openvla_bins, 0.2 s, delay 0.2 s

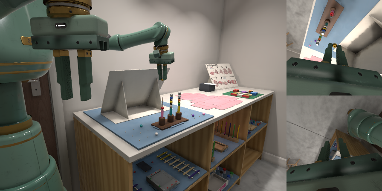R -118 -5 293, -1 97 22, -98 -5 19, 26. L 97 -90 825, 11 91 40, -84 -13 52, 13. Base. Camera 1142, 0 -97 -23

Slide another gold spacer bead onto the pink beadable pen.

128 128 128 128 128 128 59 127 144 120 128 128 128 23 128 128 128
